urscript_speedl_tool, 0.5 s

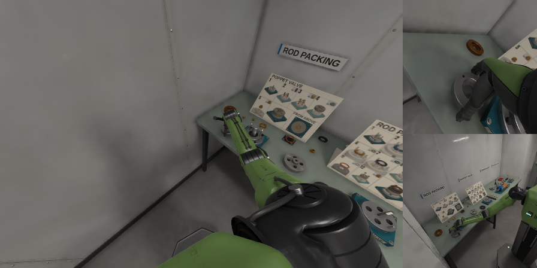R 177 665 634, 0 100 0, 37 0 93, 96, tips 15 -17 120, 21 111 122, 4 111 123, -12 112 119. Base. Head -26 49. Camera 685, 0 75 66, 100 0 0

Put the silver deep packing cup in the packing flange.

speedl(in_tool([-0.003, 0.000, 0.003, 0.00, 0.00, -0.01]), a=5)
rq_move(0)
set_thumb([0.000, 0.008, 0.003])
set_index([0.000, -0.014, 0.006])
set_middle([0.000, -0.010, 0.004])
set_ring([0.000, -0.008, 0.005])
set_base([0.000, 0.000, 0.000])
set_head([0.00, 0.00])
